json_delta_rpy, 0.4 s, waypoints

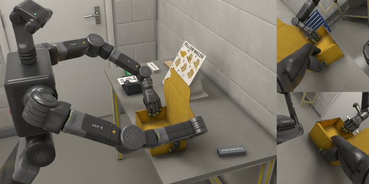R 533 -155 817, -3 4 -100, -40 92 5, 1, tips 23 54 117, 21 75 127, 3 65 126, -15 58 125, -30 93 108. L 516 109 842, 0 -23 -97, 1 97 -23, 4, tips 15 -39 122, 20 -57 124, 4 -58 124, -12 -60 120, -28 -61 109. Base. Camera 76 -1186 1802, 24 82 -51, 95 -30 -3

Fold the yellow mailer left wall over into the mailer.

{"right": {"position": {"x": -1.5, "y": 0.6, "z": -13.4}, "rotation": {"roll": -0.1, "pitch": -0.2, "yaw": -0.3}, "grip": 0.00, "thumb": {"thumb_x": 0.6, "thumb_y": 25.3, "thumb_z": -20.3}, "index": {"index_x": -0.2, "index_y": -1.9, "index_z": 0.5}, "middle": {"middle_x": 0.7, "middle_y": -7.1, "middle_z": -1.9}, "ring": {"ring_x": 0.2, "ring_y": -0.4, "ring_z": -0.3}, "little": {"little_x": 0.3, "little_y": 1.1, "little_z": -0.5}}, "left": {"position": {"x": 1.0, "y": -2.4, "z": -3.5}, "rotation": {"roll": 2.0, "pitch": 0.0, "yaw": 0.2}, "grip": 0.00, "thumb": {"thumb_x": 3.0, "thumb_y": -25.8, "thumb_z": -12.2}, "index": {"index_x": -0.5, "index_y": 15.3, "index_z": -6.5}, "middle": {"middle_x": 0.4, "middle_y": 6.1, "middle_z": -2.6}, "ring": {"ring_x": 0.0, "ring_y": 0.9, "ring_z": -0.1}, "little": {"little_x": 0.9, "little_y": 2.2, "little_z": -0.3}}, "base": {"forward": 0.0, "left": -0.1, "turn_left": 0.0}}
